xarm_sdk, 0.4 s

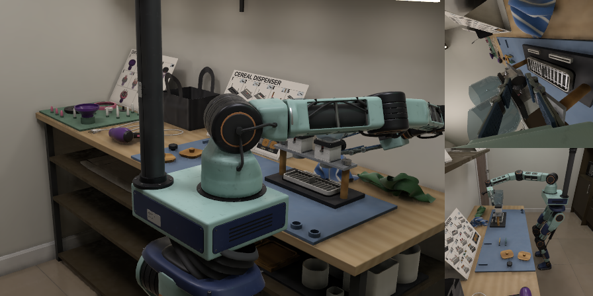R 631 162 166, -24 88 -41, 1 -43 -91, 33. Base. Camera -714 -842 669, 62 73 -30, 76 -65 1
arm.set_servo_cartesian([630.9, 162.1, 165.8, -114.6, 5.6, 12.8])
arm.set_gripper_position(205)
base.move(0.0, 0.0, 0.0)

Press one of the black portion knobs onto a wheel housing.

arm.set_servo_cartesian([627.7, 161.7, 166.0, -114.6, 5.6, 12.8])
arm.set_gripper_position(191)
base.move(0.0, 0.1, 0.0)
